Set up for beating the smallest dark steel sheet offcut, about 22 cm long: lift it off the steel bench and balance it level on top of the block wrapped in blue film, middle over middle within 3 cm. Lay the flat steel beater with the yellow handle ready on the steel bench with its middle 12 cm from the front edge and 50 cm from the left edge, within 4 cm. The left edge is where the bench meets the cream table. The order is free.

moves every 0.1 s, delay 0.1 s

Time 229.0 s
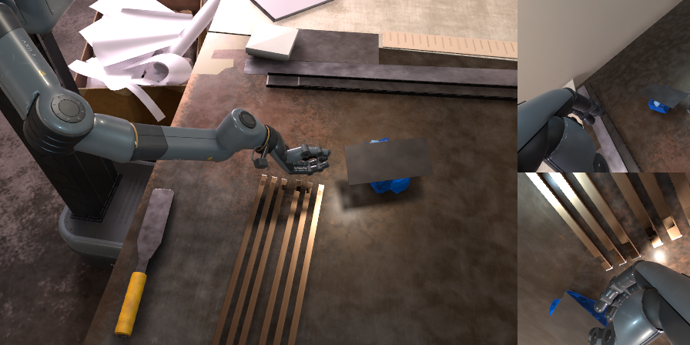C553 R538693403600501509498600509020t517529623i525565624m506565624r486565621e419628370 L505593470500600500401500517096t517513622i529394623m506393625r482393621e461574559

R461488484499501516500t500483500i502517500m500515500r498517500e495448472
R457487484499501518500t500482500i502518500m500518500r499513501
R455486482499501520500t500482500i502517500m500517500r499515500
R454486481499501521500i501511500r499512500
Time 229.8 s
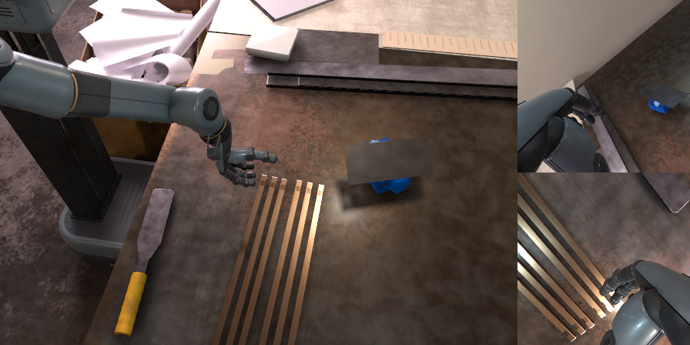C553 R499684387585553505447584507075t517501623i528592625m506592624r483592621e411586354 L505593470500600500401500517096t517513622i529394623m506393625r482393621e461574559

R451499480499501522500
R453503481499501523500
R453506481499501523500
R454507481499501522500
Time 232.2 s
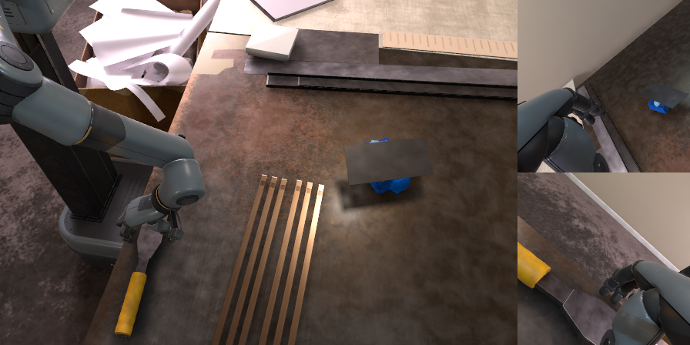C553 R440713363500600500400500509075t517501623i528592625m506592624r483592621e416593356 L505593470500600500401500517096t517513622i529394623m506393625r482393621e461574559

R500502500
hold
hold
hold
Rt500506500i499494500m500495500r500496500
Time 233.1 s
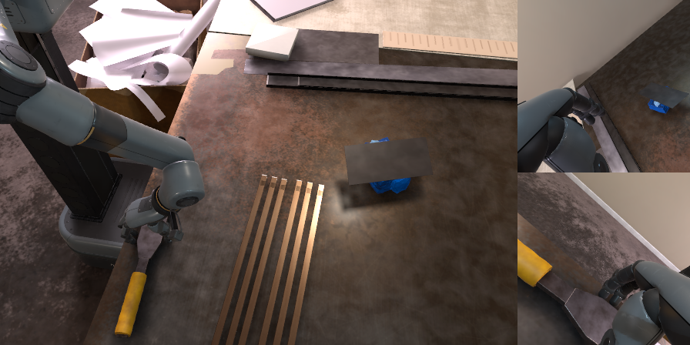C553 R440714362500600500400500509064t517507623i527587625m506587624r484588621e417594356 L505593470500600500401500517096t517513622i529394623m506393625r482393621e461573559

Rt500505500m500495500r500495500
Rt500504500i500495500m500495500r500495500
Rt500504500i500500501m500495500r500495500
Rt500500501m500500501r501494500
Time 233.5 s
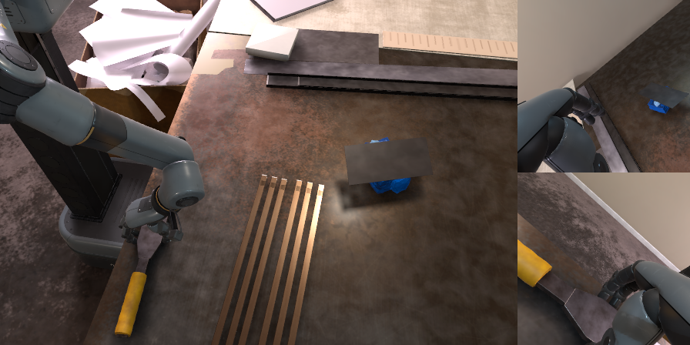C553 R440714362500600500400500509054t517511623i527582625m506582625r484582621e417594356 L505593470500600500401500517096t517513622i529394623m506393625r482393621e461573559

Rt501512499i500494499m500498499r500495500
Rt502524497i499486498m500494499r500497499
Rt502533493i499482497m500491498r500496499
Rt502531493r500495499
Rt503532492i498481497m500489498
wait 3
R501494501
R502488504
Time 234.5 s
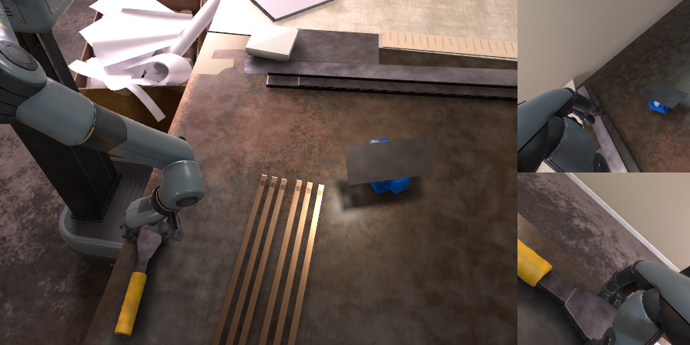C553 R440714362500600500400500509050t517514624i527581625m506581624r484581621e417594356 L505593470500600500401500517096t517513622i529394623m506393625r482393621e461573559

R506485515500501500500
R510486528
R513488540500501500500e514499509
R515494546500502500500e521501514
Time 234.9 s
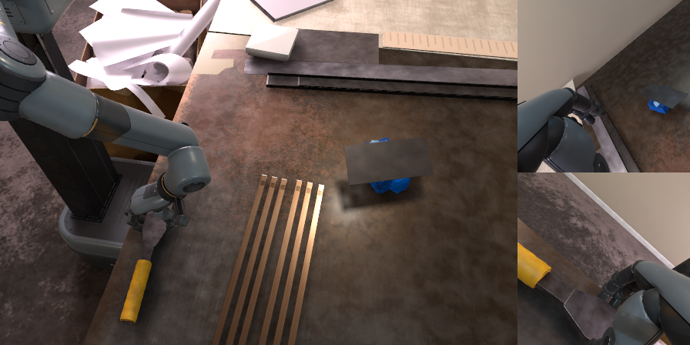C553 R443710371500600500400500510050t517514624i527580625m506581625r484581621e417592357 L505593469500600500401500517096t517513622i529394623m506393625r482393621e461573559

R516498547
R515499545500501500500
R515498545500501500500
R514497548500502500500e521509520
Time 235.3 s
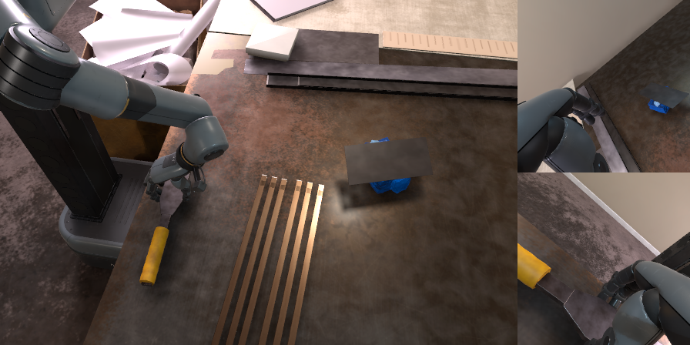C553 R451710391500600500401500512050t517514624i527580625m506581625r484581621e426594363 L505593470500600500401500517096t517513622i529394623m506393625r482393621e461574559

R516495548e522507523
R518495547500501499500e521507524
R516496547500502500500e519509524
R514497546e517510524
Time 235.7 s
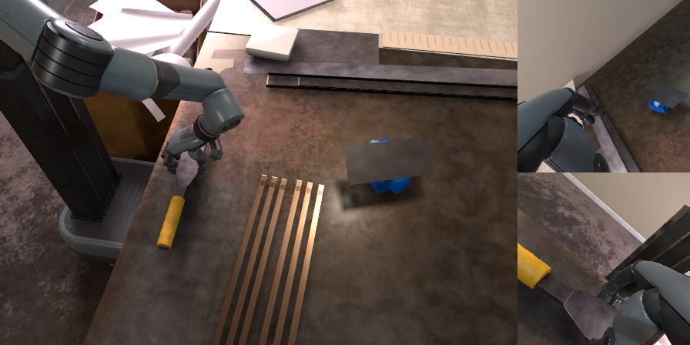C553 R458710411500600500401500514050t517514624i527580625m506581625r484581621e435598373 L505593470500600500401500517096t517513622i529394623m506393625r482393621e461573559

R513496546e517509527
R513495546500501499500e515507527
R515495545501502499500e514508528
R515498540e512510528
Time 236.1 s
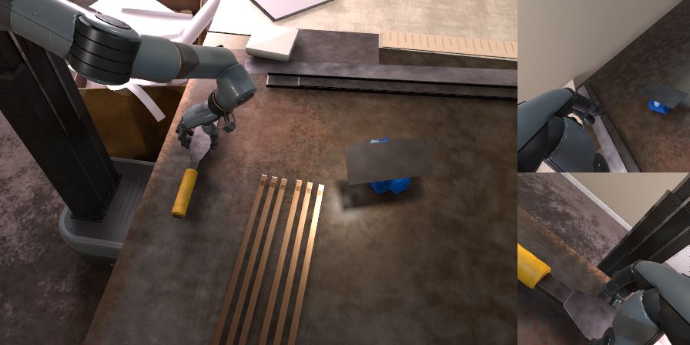C553 R464710431500600500401500516050t517514624i527580625m506581625r484581621e443602384 L505593470500600500401500517096t517513622i529394623m506393625r482393621e461574559

R511504530e509512525
R505509518e504512517
R502508508500501499500e502509510
R501504502e502505505
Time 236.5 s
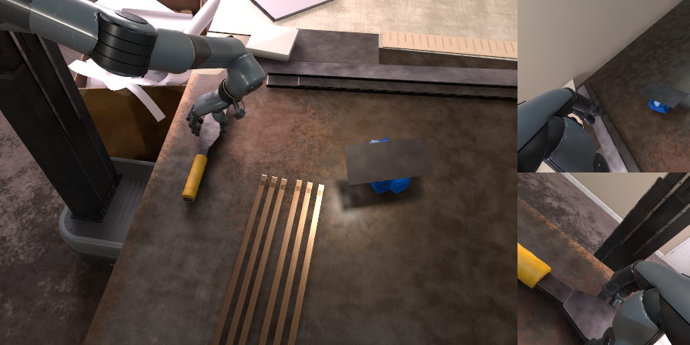C553 R469713443499600501401499517050t517514624i527580625m506581625r484581621e446608395 L505593470500600500401500517096t517513622i529394623m506393625r482393621e461574559

R500501499e501502501
Re500500501
hold
hold
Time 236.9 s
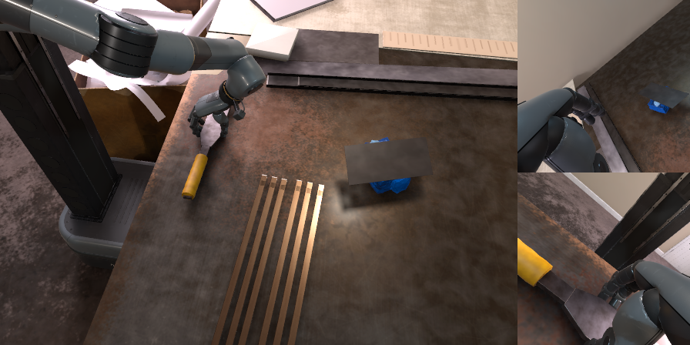C553 R469714443500600500402500518050t517514624i527580625m506581625r484581621e447609396 L505593470500600500401500517096t517513622i529394623m506393625r482393621e461574559

R500497500
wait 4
Rt501532492
R499497500
hold
hold
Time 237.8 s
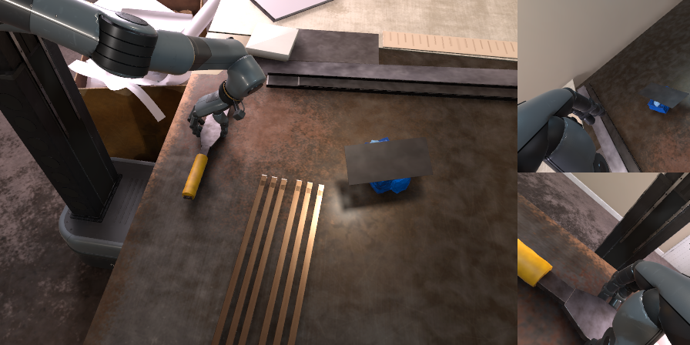C553 R469714443500600500402500518050t516514624i527580625m506581625r484581621e447609396 L505593470500600500401500517096t517513622i529394623m506393625r482393621e461574559

hold
R500500500t502527494i499484498m500491498r500496500
Rt501512498i500493499m500496499r500498500
Rt500499500i500501500m500501500r500501500
Rt500499500
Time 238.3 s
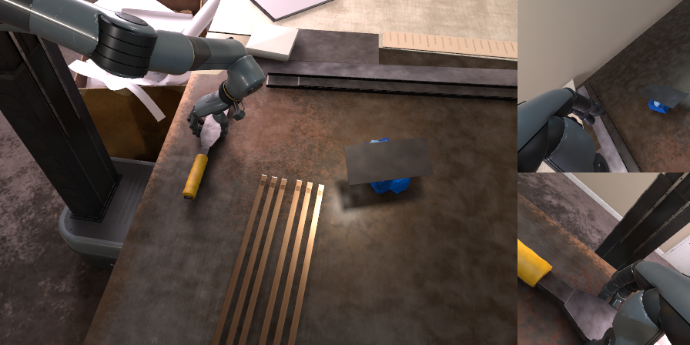C553 R469714443500600501402500518051t517513624i527581625m506581625r484581621e446609396 L505593470500600500401500517096t517513622i529394623m506393625r482393621e461574559

Rt500499500i500502500m500502500r500502500
Rt500499500i500502500m500502500r500502500
Rt500496500i500504500m500505500r500505500
Rt500489500i501510500m500509500r499509500
Rt500489500i501510500m500510500r499510500
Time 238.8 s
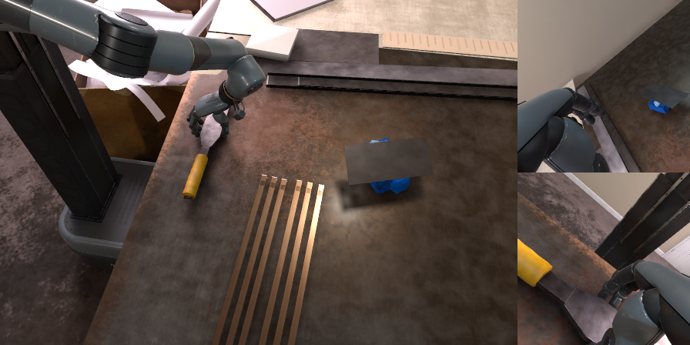C553 R469714443500600501402500518059t516510624i527585625m506586625r484585621e446609396 L505593470500600500401500517096t517513622i529394623m506393625r482393621e461574559

Rt500493500i501506500m500506500r499506500
R500499500i500501500m500502500r500502500
R501493501
R502484502
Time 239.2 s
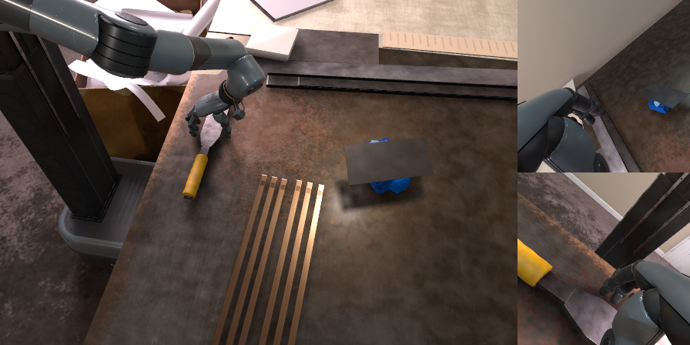C553 R469714443500600501402500518076t516501624i528593625m506593625r483593621e446609396 L505593470500600500401500517096t517513622i529394623m506393625r482393621e461574559

R502474502
R501467501e501478490
R501463500e500474489
R500462499e500474491
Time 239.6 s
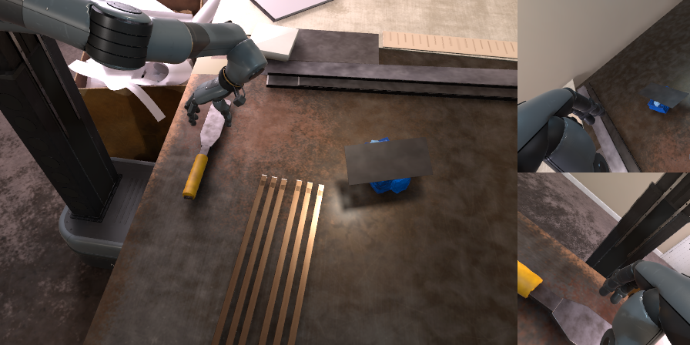C553 R470701444501600501402501518076t516501624i528592625m506593625r483593621e447603393 L505593470500600500401500517096t517513622i529394623m506393625r482393621e461574559

R500466499
R500472499
R500482499
hold
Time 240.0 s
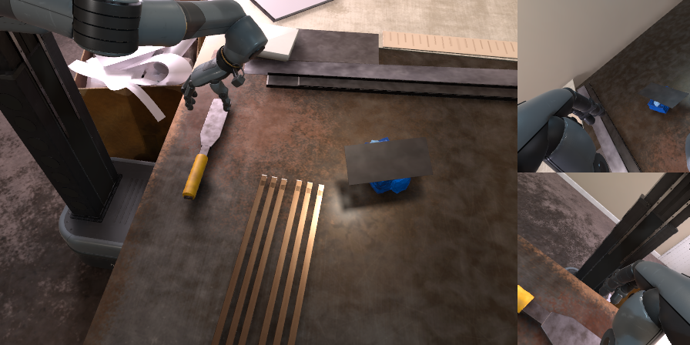C553 R470688443501600501402501518076t516501624i528592625m506593625r483593621e446593388 L505593470500600500401500517096t517513622i529394623m506393625r482393621e461574559

hold
hold
hold
hold
